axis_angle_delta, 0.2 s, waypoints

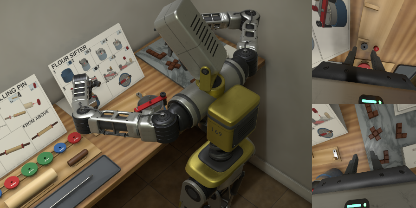R 465 -251 190, 34 -3 -94, -8 -100 0, 36. L 546 214 65, 0 0 -100, -100 8 0, 42. Base. Camera -673 900 1475, 53 -47 -71, -71 -71 -6

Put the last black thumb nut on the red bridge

right position: 0.0 0.0 0.0; rotation: -0.19 -0.16 0.97 0.7
left position: 0.1 0.0 -0.6; rotation: 0.17 -0.96 -0.24 0.3
base: 0.0 0.0 0.0
